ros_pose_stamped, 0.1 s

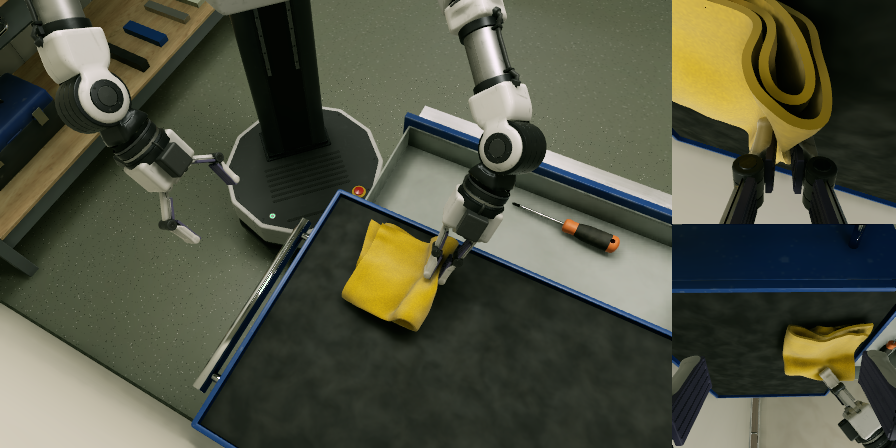R 660 -211 1116, 37 41 -83, -74 67 0, 96. L 812 86 1023, 32 -51 -80, 61 76 -24, 9. Camera 1087 -117 1766, -47 9 -88, 28 96 -5
right_pose: {position: {x: 0.6598, y: -0.2110, z: 1.1161}, orientation: {x: -0.389, y: 0.874, z: 0.119, w: 0.265}}
right_gripper: {position: 0.0960}
left_pose: {position: {x: 0.8118, y: 0.0865, z: 1.0233}, orientation: {x: 0.281, y: 0.906, z: -0.208, w: 0.241}}
left_gripper: {position: 0.0089}

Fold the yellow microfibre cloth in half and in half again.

right_pose: {position: {x: 0.6601, y: -0.2109, z: 1.1159}, orientation: {x: -0.389, y: 0.874, z: 0.119, w: 0.265}}
left_pose: {position: {x: 0.8295, y: 0.1088, z: 1.0116}, orientation: {x: 0.281, y: 0.901, z: -0.191, w: 0.270}}
left_gripper: {position: 0.0051}
